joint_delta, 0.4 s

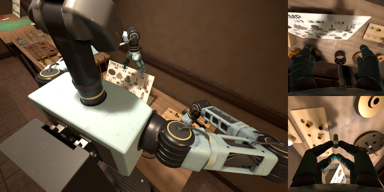R joints 75 72 -103 117 -102 57 63, 400 -251 149, 7 20 -98, -96 28 -1, 9, tips 19 -13 130, 19 12 131, -19 6 128, -19 -6 128. L joints 81 35 -70 89 -98 105 -38, 515 158 348, 0 0 -100, 0 -100 0, 112, tips 19 66 131, 19 -66 131, -19 -66 131, -19 66 131. Torso joints 792. Base. Camera -101 -233 857, 61 31 -72, 48 -88 2

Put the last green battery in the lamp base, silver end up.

R487468482592505574110491t500508496i500486494m500494496r500507496 B500500500
